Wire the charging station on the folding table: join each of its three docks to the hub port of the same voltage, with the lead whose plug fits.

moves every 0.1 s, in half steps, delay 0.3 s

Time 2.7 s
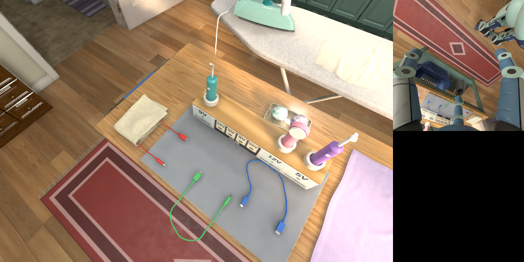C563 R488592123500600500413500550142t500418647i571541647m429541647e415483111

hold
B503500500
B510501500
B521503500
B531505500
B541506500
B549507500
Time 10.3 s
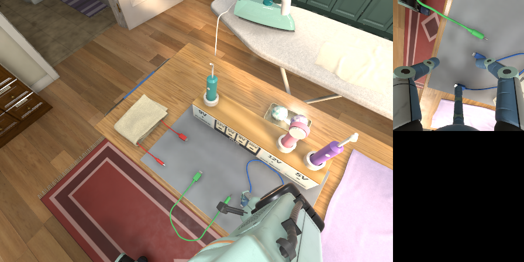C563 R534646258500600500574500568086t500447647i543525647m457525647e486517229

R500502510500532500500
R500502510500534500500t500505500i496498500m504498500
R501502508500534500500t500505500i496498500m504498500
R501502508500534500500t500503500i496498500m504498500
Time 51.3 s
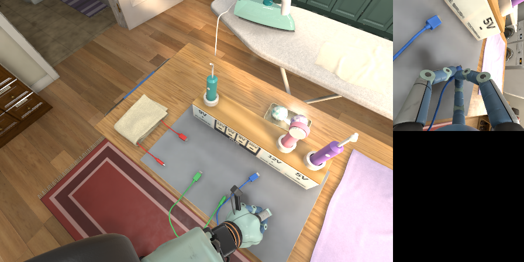C563 R544651263569564533567461436002t500487646i500500639m489508645e488525235

R507498503500498500500
R517496507500490500500
R524494511500486500500
R528492514502484502500
R529494516502482502500
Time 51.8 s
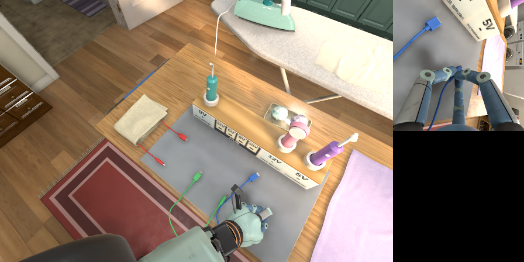C563 R545651264569564534568461437002t500487646i499500639m489507645e488525234

R530498514500482500500
R528500514500482500500
R528500514500480500500
R528500514500480500500
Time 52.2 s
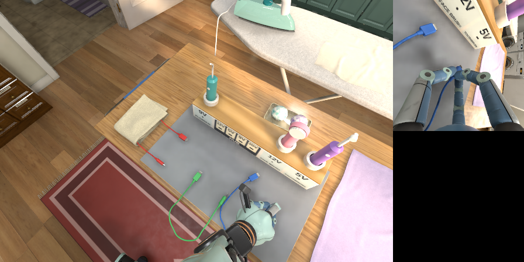C563 R551650267563564543575462446002t500487646i499500639m489507645e491525230

R528500514500482500500
R531498516500482500500
R531498516500480500500
R529500516500480500500
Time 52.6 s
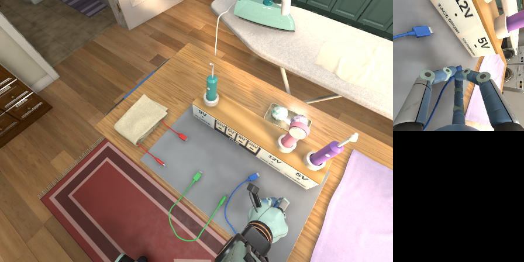C563 R557650270557564551582461457002t500487646i499500639m489507645e495528227

R527500516502482500500
R525498518502486500500
R521500519
R515500518
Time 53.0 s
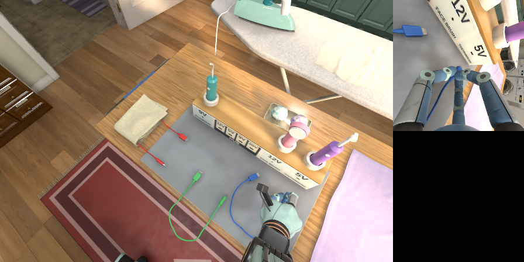C563 R563650274549564558587461469002t500487646i499500639m489507645e498531224

R508498511
hold
hold
hold
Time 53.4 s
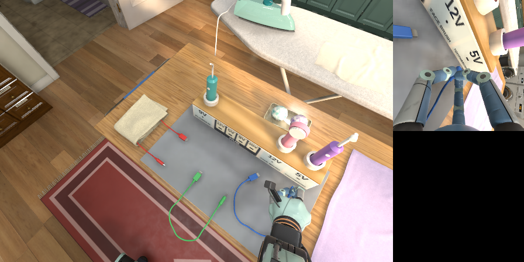C563 R567649278547564561588462473002t500487646i499500639m489507645e499533224

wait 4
R503500504
R507500509
R508498511
R505498509t500515492m512482489
R505498507
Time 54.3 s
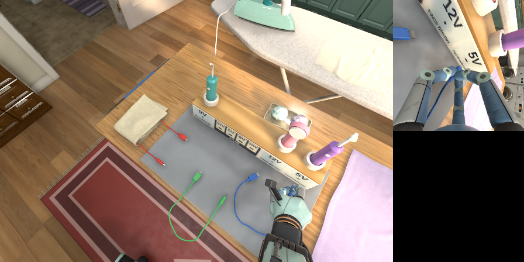C563 R568649279547564561588462473002t500487646i499500639m489507645e499533225

R505498507
R505498509
R505498507
R503500504
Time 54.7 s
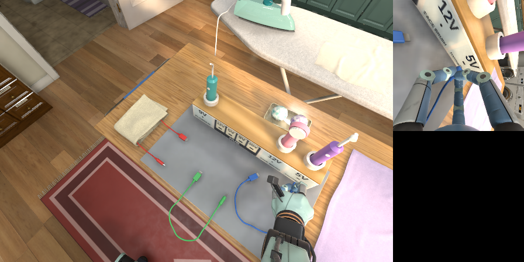C563 R569649281547564561588461473002t500487646i499500639m489507645e499534226

hold
hold
hold
hold
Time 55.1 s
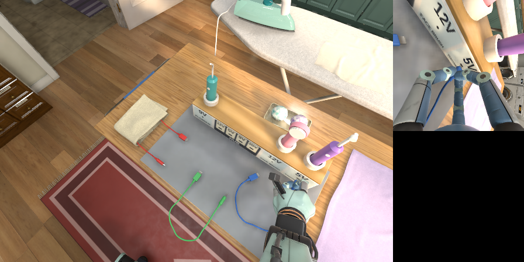C563 R570649282547564561588462473002t500487646i499500639m489507645e499534226

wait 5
R500500502
R503500504
hold
R502500502i497499498m511482489
R503500504i496498497
hold
R503502504i497499498
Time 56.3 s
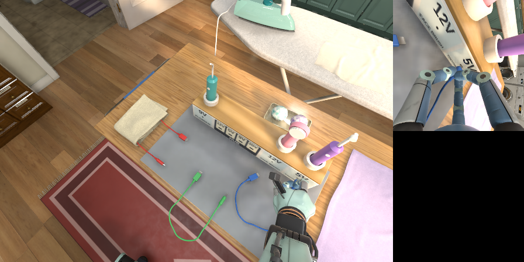C563 R570649282547564561588462473002t500487646i499500638m489507645e499534226

R503502504
R505500505
hold
R500502500
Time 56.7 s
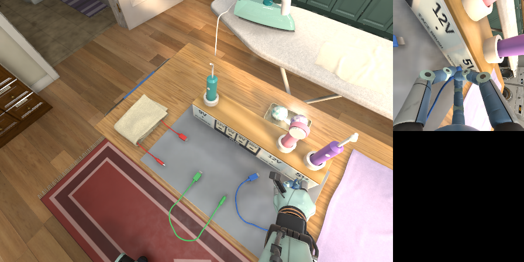C563 R570649282547564561588462473003t500487646i499500638m488507645e499535226

R500502500
Ri497498497
Ri497499498
hold
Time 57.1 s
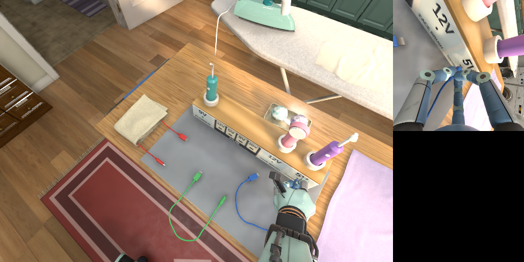C563 R570649283547564561588462473003t500487646i499500638m488506645e499535226

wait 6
R502500500500498500500t500515492i497498498m513484490
R502500500500494500500
R502502500500492500500
hold
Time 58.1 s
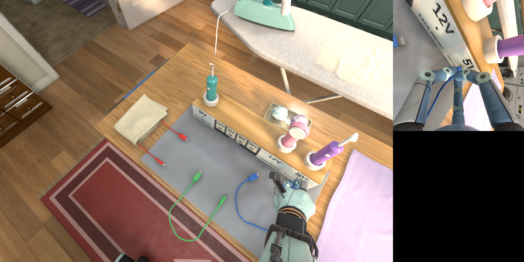C563 R570649282546564561588461474003t500487646i499500638m488506645e499535226

hold
R501500504
hold
R503500504
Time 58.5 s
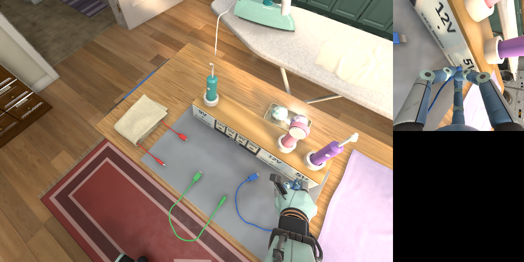C563 R570649282544564563589461477003t500487646i499500638m488506645e500535225

hold
R503502506
hold
R505500505
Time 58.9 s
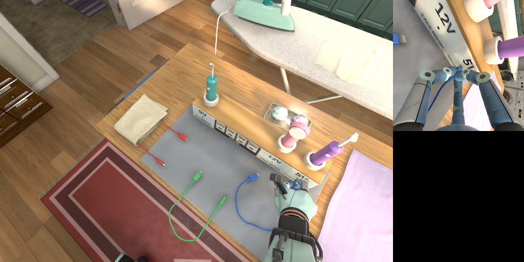C563 R570649282544564563589462477003t500487646i499499638m488506645e500535225

hold
R500500500
hold
R500502502
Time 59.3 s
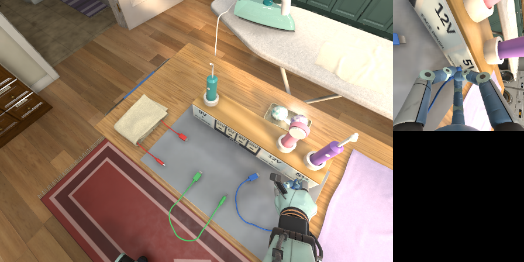C563 R571649283544564563589462477004t500487646i498499638m487506645e500535225

hold
hold
hold
hold
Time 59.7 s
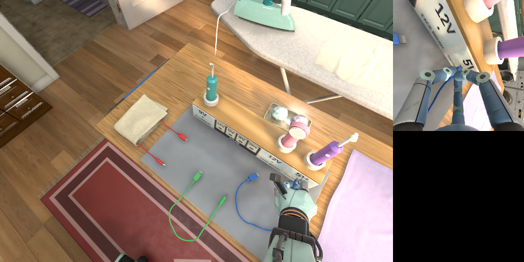C563 R570649283544564563589461477004t500487646i498499638m487506645e500535225

Rm514485489
hold
hold
hold
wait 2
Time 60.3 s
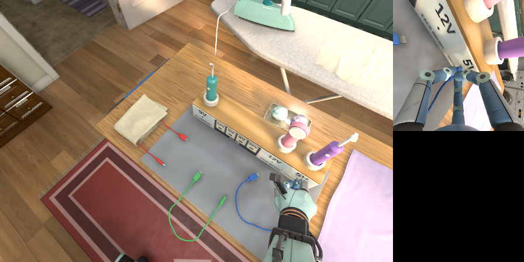C563 R570649283544564563589461477003t500487646i498499638m488506645e500535225

R500500502
hold
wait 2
Ri497497498m514486490
hold
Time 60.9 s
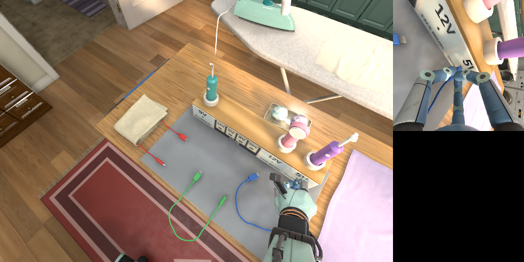C563 R570649283544564563589461477003t500487646i498499638m488506645e500535225

hold
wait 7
Rt500518490i493494493m519484486
R500500502t500519489i492494492m520484485
hold
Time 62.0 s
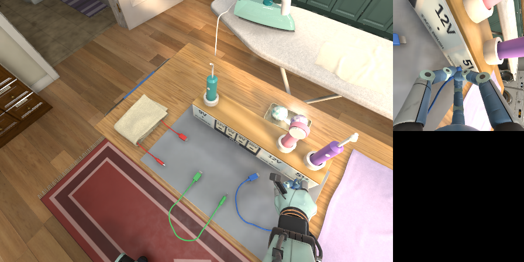C563 R570649283544564563589461477004t500487646i498499638m488506645e500535225

Rm520483485
R500500502
hold
R501500504i493495495m519483485
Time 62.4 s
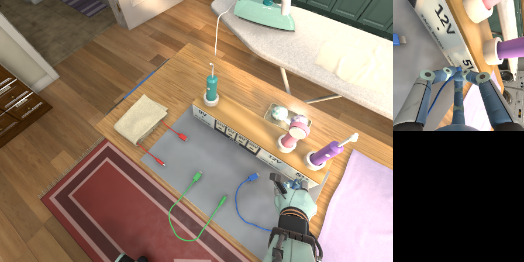C563 R570648283544564563589461477004t500487646i498499637m488507645e500535225

hold
hold
hold
R503500506t500520489i495496496
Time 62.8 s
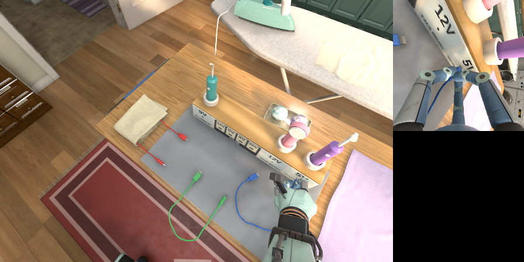C563 R570648283544564563589462477004t500487646i497498637m488507645e500535226

hold
R503502506500498500500
hold
R505502507
R505500507500500500500
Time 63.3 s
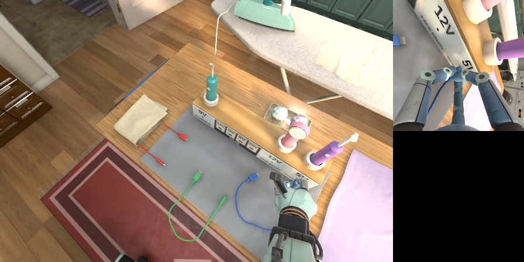C563 R570648283544564563589462477005t500487646i497498636m488506645e500535226

R505500507
R505500509
Rt499520487i496497497m520483484
R500502500
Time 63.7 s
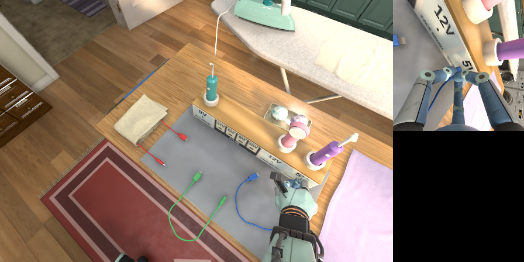C563 R571648283544565563590462477005t500487646i497498636m488506645e500535226

R500502500
R500502502
hold
hold
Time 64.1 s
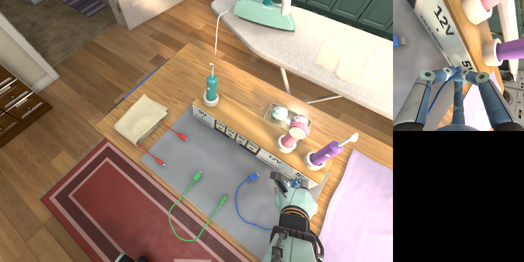C563 R571648283544565563589462477004t500487646i497498636m488507645e500535226

hold
Rt499520488i496497498m520482484
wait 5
R501500504
Ri497498498
hold
R501500506
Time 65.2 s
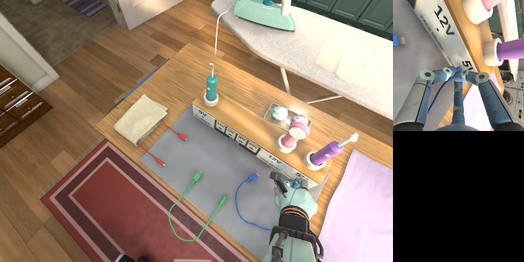C563 R570648283544564563589462477004t500487646i497498637m488507645e499535226

R503500506
hold
R503500506t499521487i498498499m520481483
hold
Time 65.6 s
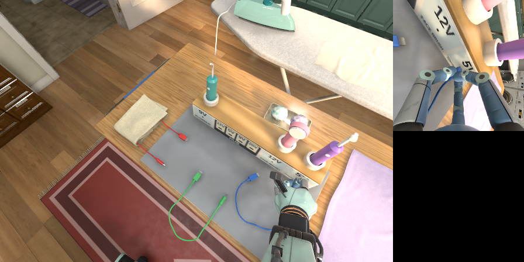C563 R570648283544565563589462477004t500487646i497498636m488507645e499535226

R505500507
hold
R505502509t499520488i498499500
R505502509
